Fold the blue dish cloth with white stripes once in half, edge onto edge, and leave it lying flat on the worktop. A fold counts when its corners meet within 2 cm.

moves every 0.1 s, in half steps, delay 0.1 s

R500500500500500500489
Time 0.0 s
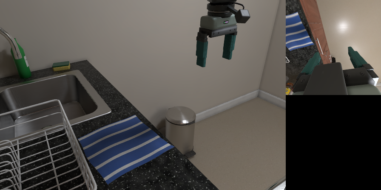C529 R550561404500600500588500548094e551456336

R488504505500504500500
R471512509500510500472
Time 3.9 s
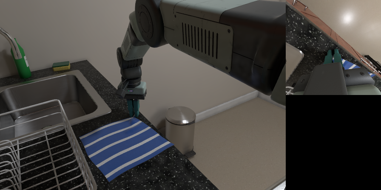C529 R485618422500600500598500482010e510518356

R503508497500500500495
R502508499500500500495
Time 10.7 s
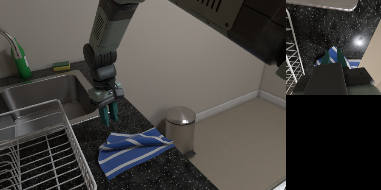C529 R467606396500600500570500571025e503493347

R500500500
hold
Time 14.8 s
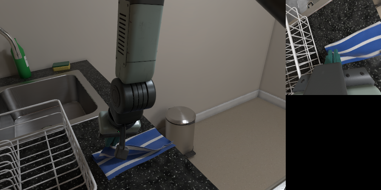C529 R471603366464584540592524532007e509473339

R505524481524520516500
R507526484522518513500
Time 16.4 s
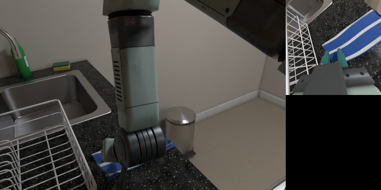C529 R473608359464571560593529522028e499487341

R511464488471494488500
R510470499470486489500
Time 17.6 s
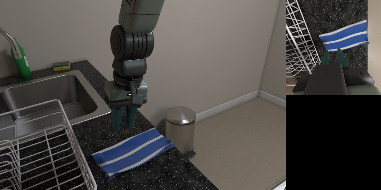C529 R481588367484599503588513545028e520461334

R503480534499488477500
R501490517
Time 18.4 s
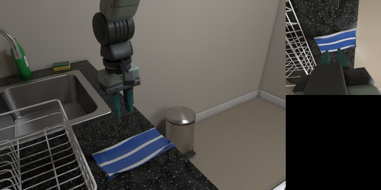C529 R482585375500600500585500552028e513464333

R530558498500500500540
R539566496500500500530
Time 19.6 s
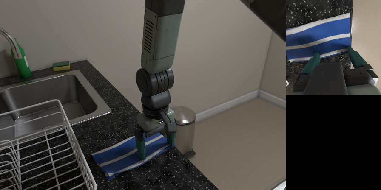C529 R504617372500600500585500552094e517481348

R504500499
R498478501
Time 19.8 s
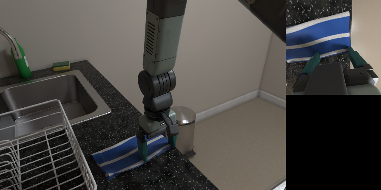C529 R505618371500600500585500552094e518481349

R496456501
R488436502
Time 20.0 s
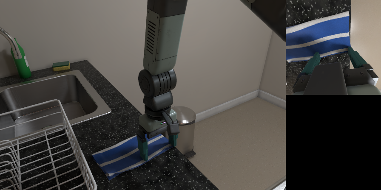C529 R505616372500600500585500552094e518480348

R477422504
R461416507
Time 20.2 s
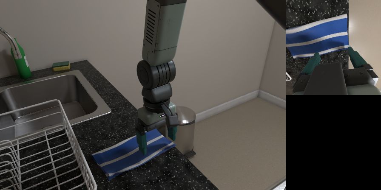C529 R504609372500600500585500552094e519475345

R447418508
R435426510
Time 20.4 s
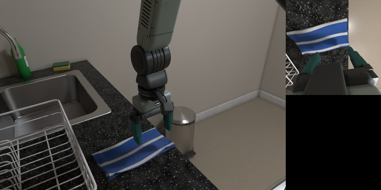C529 R500600372500600500585500552094e519468341

R432438510
R438454510
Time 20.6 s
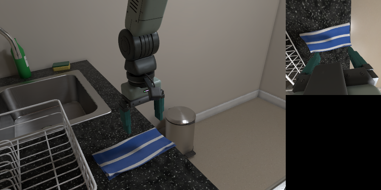C529 R493591373500600500585500552094e518464336

R450468508
R470482504
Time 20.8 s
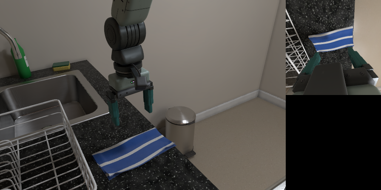C529 R486586375500600500585500552094e515463334

hold
hold
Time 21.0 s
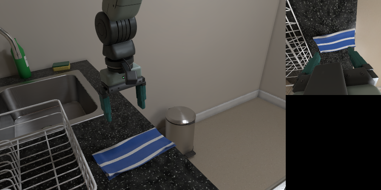C529 R483584375500600500585500552094e514463333

hold
hold
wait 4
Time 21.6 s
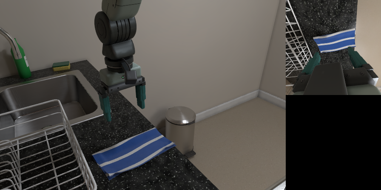C529 R483584375500600500585500552094e514463333

hold
hold
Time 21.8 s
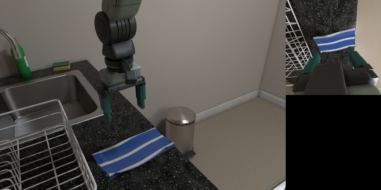C529 R483584375500600500585500552094e514463333

hold
hold
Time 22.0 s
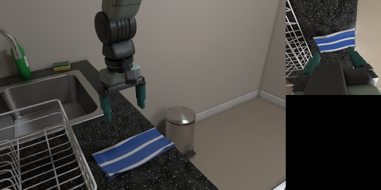C529 R483584375500600500585500552094e514463333

hold
hold
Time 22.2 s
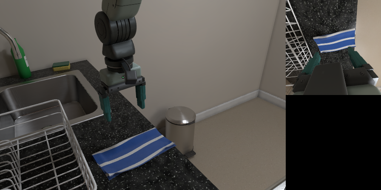C529 R483584375500600500585500552094e514463333

hold
hold
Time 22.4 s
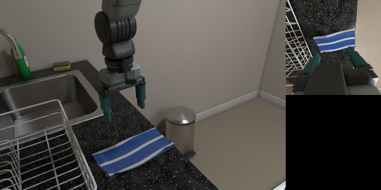C529 R483584375500600500585500552094e514463333

done
